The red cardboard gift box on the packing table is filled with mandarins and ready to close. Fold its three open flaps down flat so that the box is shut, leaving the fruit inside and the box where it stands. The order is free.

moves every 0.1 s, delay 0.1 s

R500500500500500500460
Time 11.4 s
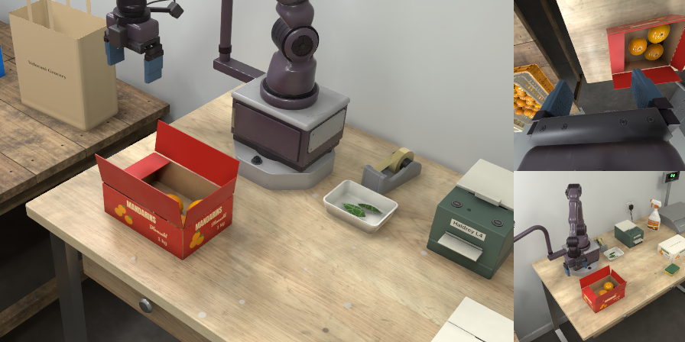C536 R450668565500600500579500438094e513584585

R506500493500503500460
R516501482500509500460
R527504470500517500460
R536507459500526500460
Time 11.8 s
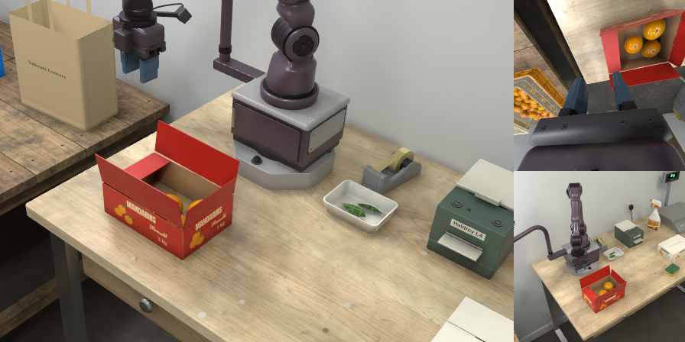C536 R455669560500600500572500431031e515584585

R541510453500533500500
R542513453500537500500
R541516454500539500500
R540519455499540500500
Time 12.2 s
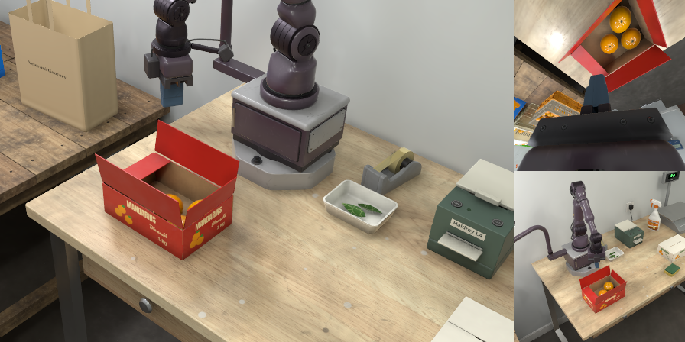C536 R473674540500600501530501405000e519583583

R539523455499540500500
R539527456499539499500
R537532458499537499500
R535537460500535500500
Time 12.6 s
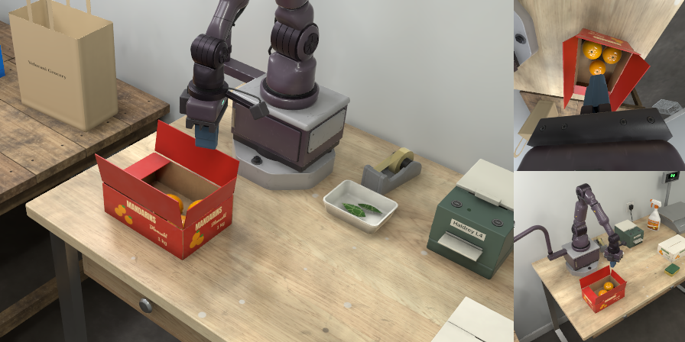C536 R491684521500600500472500404000e517585573

R529536467500528500500
R520530477499519500500
R510519487499510500500
R503508495
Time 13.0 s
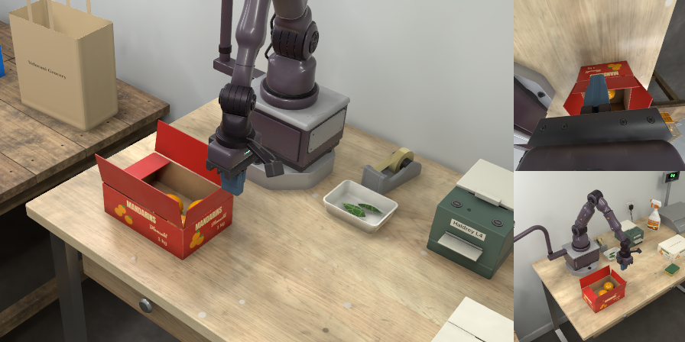C536 R502698509500600500440500420000e515592557

hold
hold
R500502500
R498510501
R495519504
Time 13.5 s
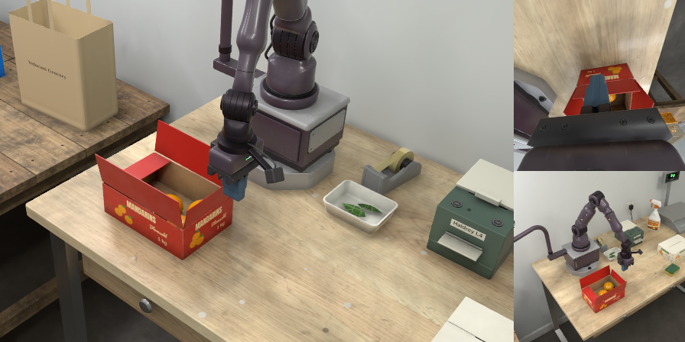C536 R503700508500600500439500421000e515593554

R490520507500501500500
R485516511
R481509515500500500500
R480505517
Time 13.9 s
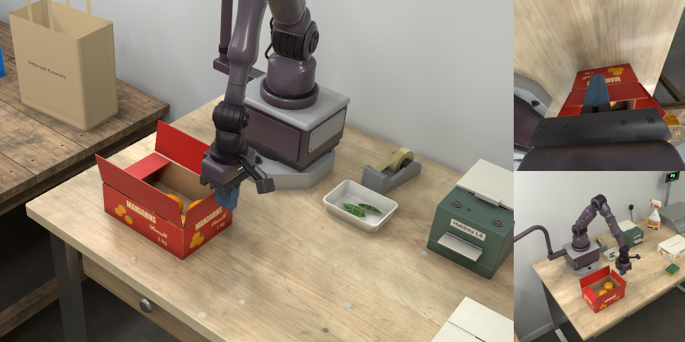C536 R498708511500600500438500421000e511596551

R481509516
R483515514
R488516509
R494515505
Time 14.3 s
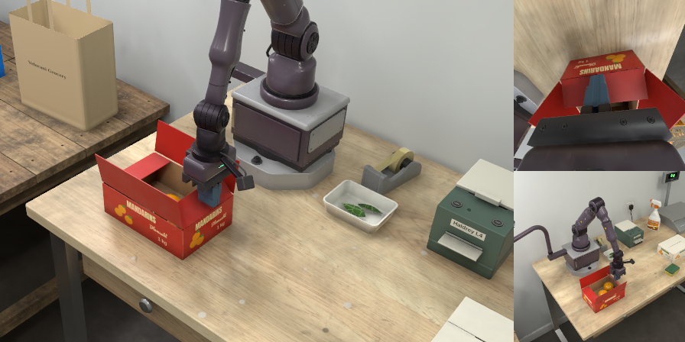C536 R490712518500600500438500421000e505598551

R498511502
R499507501
R500504500
hold
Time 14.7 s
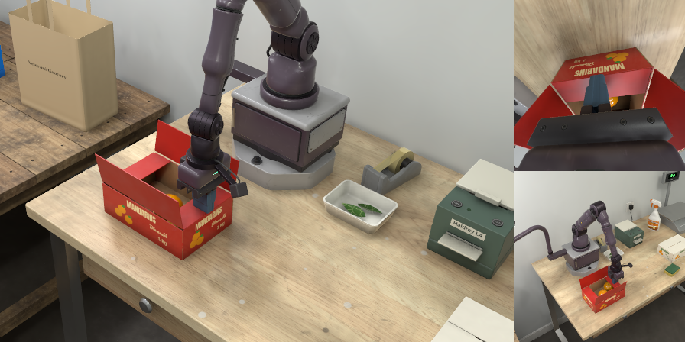C536 R488716519500600500439500421000e503601549

hold
R496490500
R490476499
R480466498
R471462498e497487525
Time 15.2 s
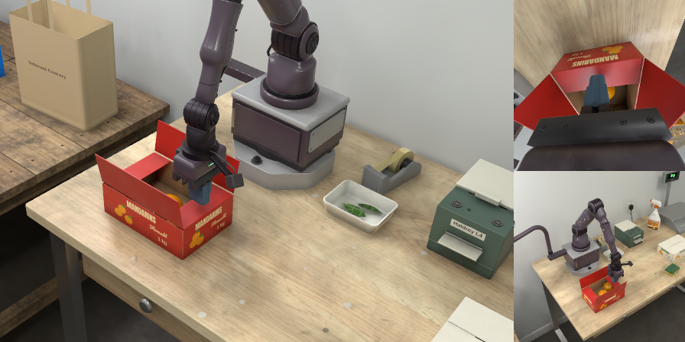C536 R485710519500600500439500421000e504598552

R463466497
R457473495
R453481494
R453488493
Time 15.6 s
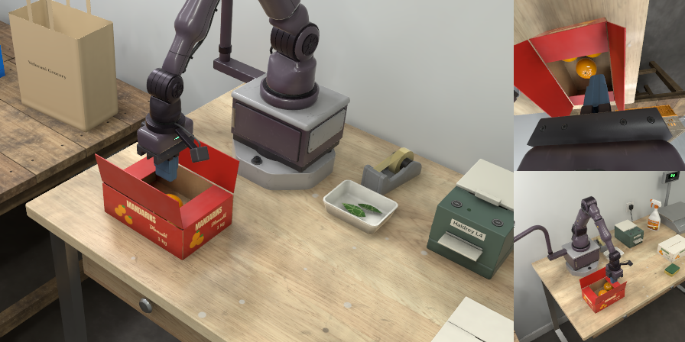C536 R468696517500600500439500421000e501595560

R463496491
R475502490
R486510490
R493516493
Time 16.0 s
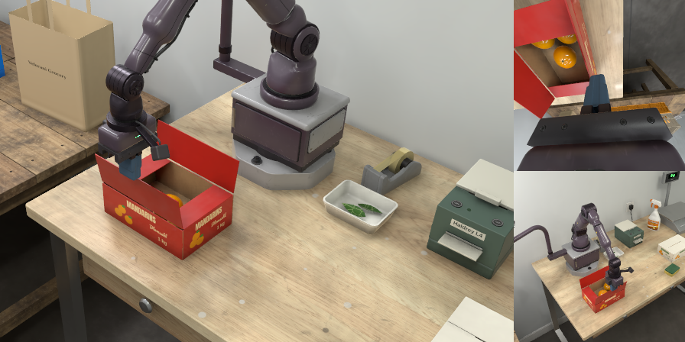C536 R454695512500600500439500421000e493600558

R501517501
R508515510
R514510517
R518505521
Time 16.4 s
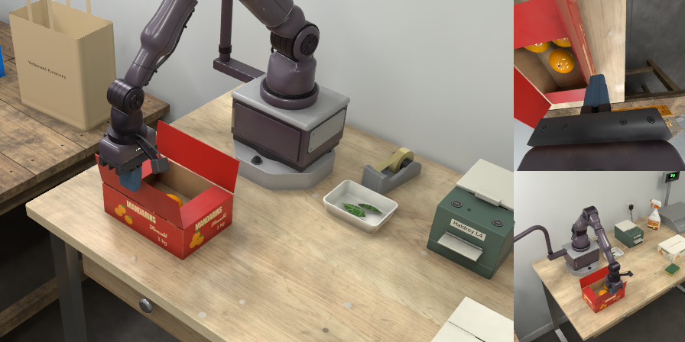C536 R455702514500600500439500421000e491603556

R519506522
R518511522
R515517519
R512521515
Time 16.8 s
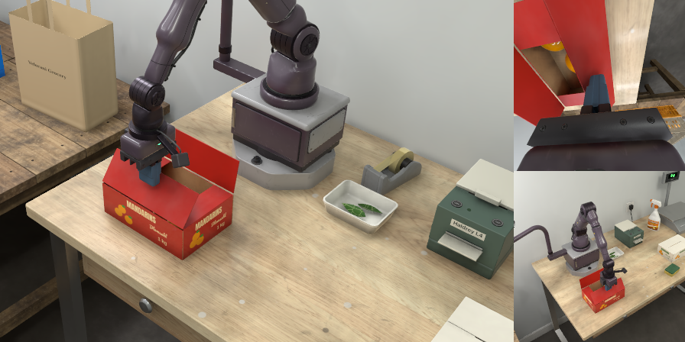C536 R463706524500600500439500421000e494599559

R508522510
R505520506
R502514502
R501509500
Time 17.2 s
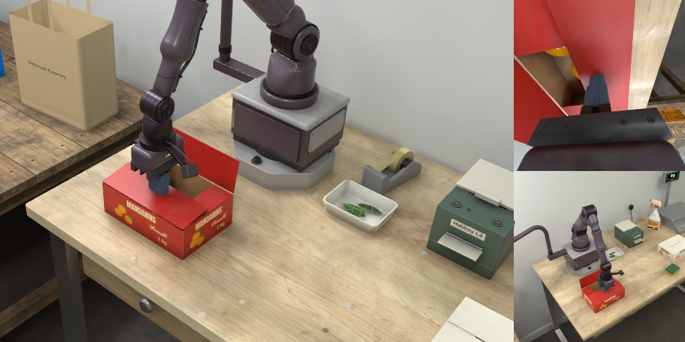C536 R466715528500600500438500421000e492601557

R500504500
hold
hold
R502490503
R505476507
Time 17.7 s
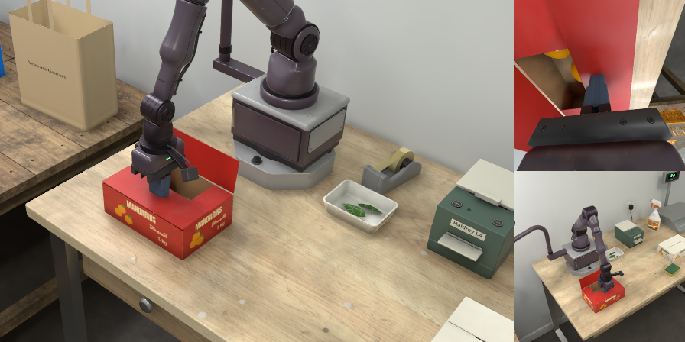C536 R466715528500600500438500421000e491602556

R511466513501500499500
R517463520503500498500
R523467527503500497500
R527474533503500497500
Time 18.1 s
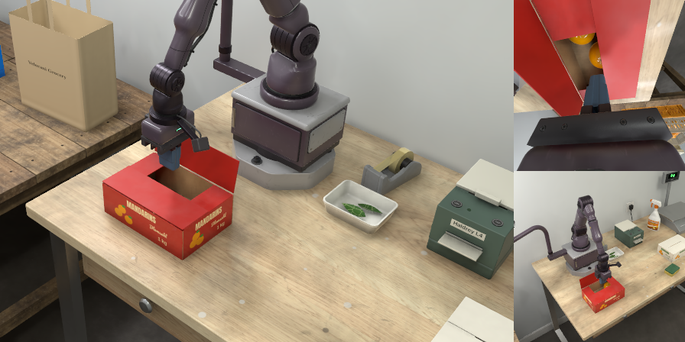C536 R472701535501600502439503421000e500593565

R529482536503500497500
R529489536
R525498530502500499500
R518505522
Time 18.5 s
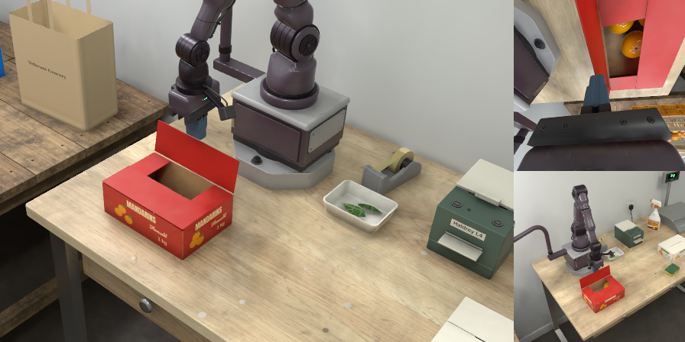C536 R484694551504600505439507421000e513585577

R510512513
R503517505
R496516495
R490512487e479508488
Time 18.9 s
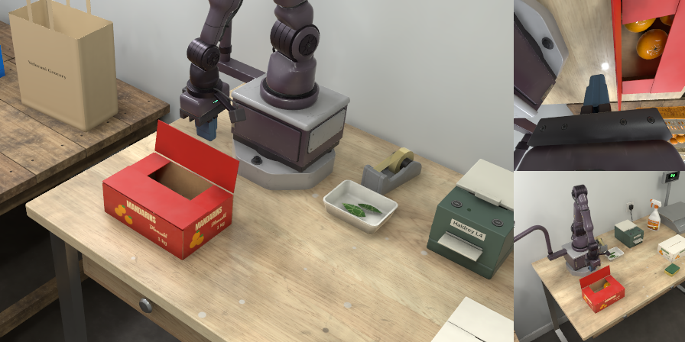C536 R487700555505600506439508421000e513585577

R485507481
R482504479499500501500
R482507478498500502500
R483512479497500502500
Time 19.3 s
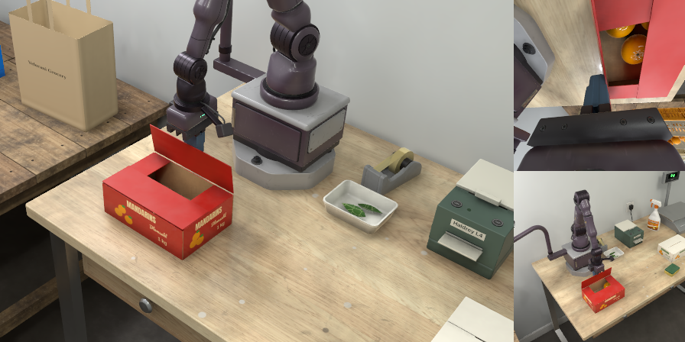C536 R480703547504600506439507421000e505589572

R486518483496500503500
R489522487496500503500
R493521491
R496518495499500501500
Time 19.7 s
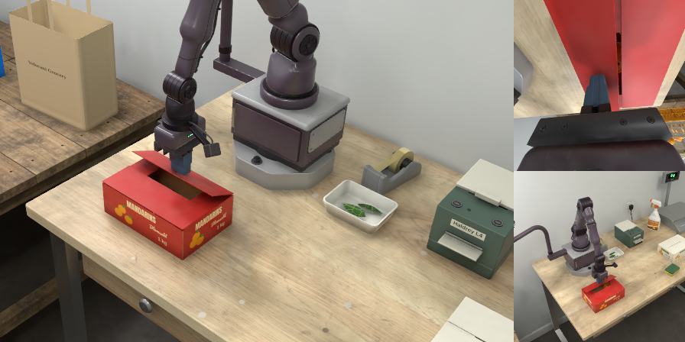C536 R475711540501600501439501421000e498594565

R498513498
R499508499
hold
R500502500
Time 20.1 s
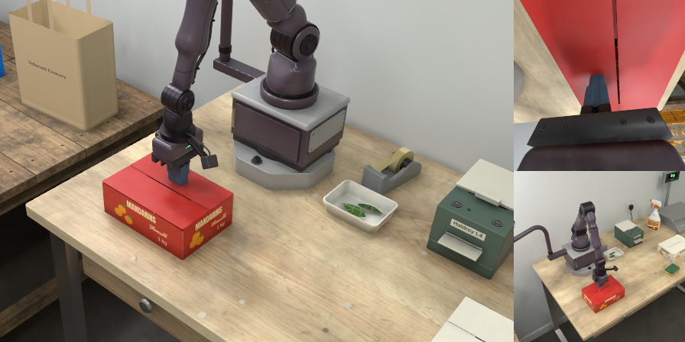C536 R474716539500600500439500421000e494598561

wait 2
R502491499
R504478497500500500540
R508466493500500500540
R513461489500500500540
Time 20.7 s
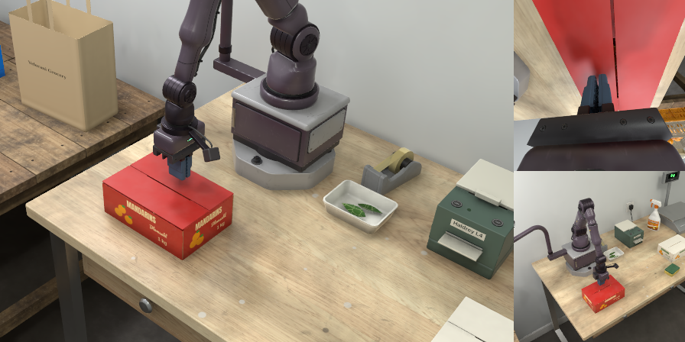C536 R475709538500600500438500421015e497595563

R518460486500500500540
R522462483500500500540
R524464481500500500529
R524466481
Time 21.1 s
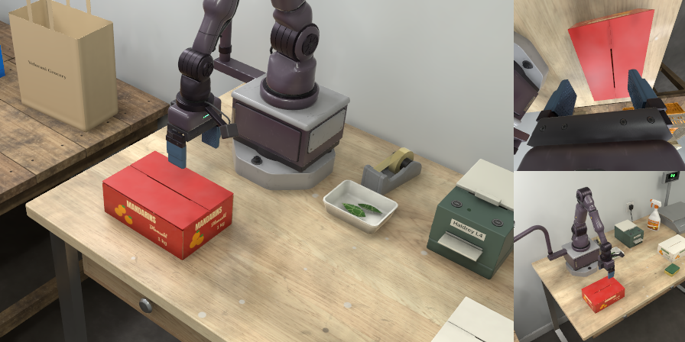C536 R484692531499600500439500421093e511587570

R520473484
R514481488
R508490493
hold
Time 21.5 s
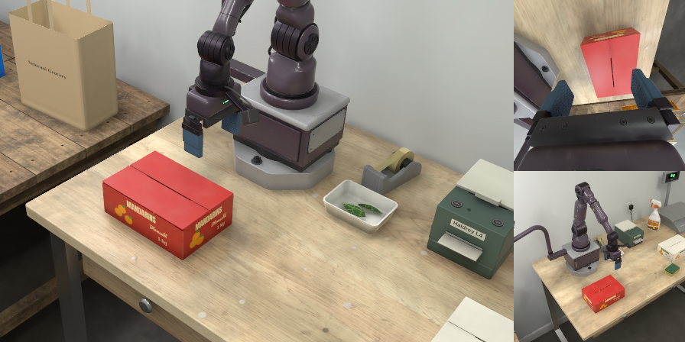C536 R492681525499600500438500421094e519584575

hold
hold
hold
hold
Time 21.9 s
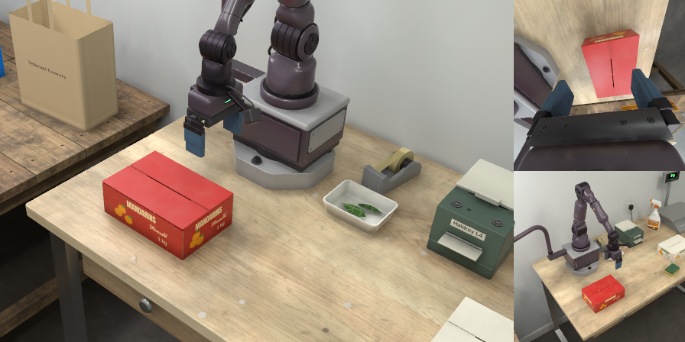C536 R492681525500600500438500421094e519584576

hold
hold
hold
hold
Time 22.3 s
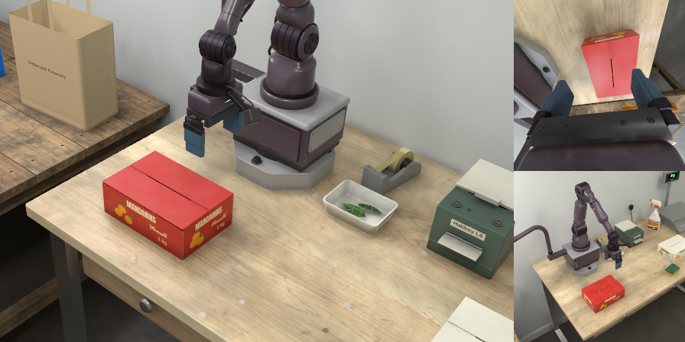C536 R492681525500600500438500421094e519584576

done
